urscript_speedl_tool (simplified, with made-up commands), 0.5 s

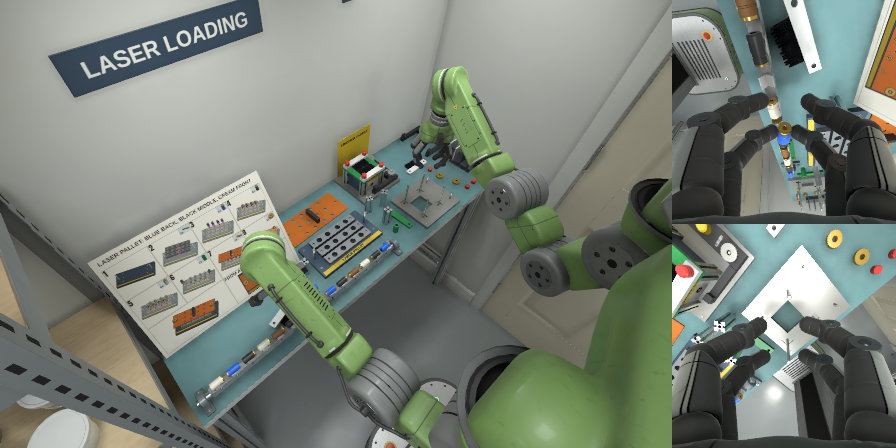R 282 708 813, 0 100 6, 100 0 -3, 30, tips 19 -23 146, 18 23 146, -18 23 146, -18 -23 146. L -82 778 403, 19 96 20, -54 -7 84, 30, tips 18 23 147, 18 -22 146, -18 -13 147, -18 15 148. Base. Camera 874, 0 78 62, 100 0 0

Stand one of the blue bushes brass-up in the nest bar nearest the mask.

right: speedl(in_tool([0.001, 0.000, 0.000, 0.00, 0.00, 0.00]), a=5)
right: rq_move(195)
right: set_thumb([0.000, 0.000, 0.000])
right: set_index([0.000, 0.000, 0.000])
right: set_middle([0.000, 0.000, 0.000])
right: set_ring([0.000, 0.000, 0.000])
left: speedl(in_tool([-0.141, 0.123, 0.023, -0.11, 0.77, 0.99]), a=5)
left: rq_move(195)
left: set_thumb([0.000, 0.000, 0.000])
left: set_index([0.000, 0.000, 0.000])
left: set_middle([0.000, 0.000, 0.000])
left: set_ring([0.000, 0.000, 0.000])
set_base([0.000, 0.000, 0.000])
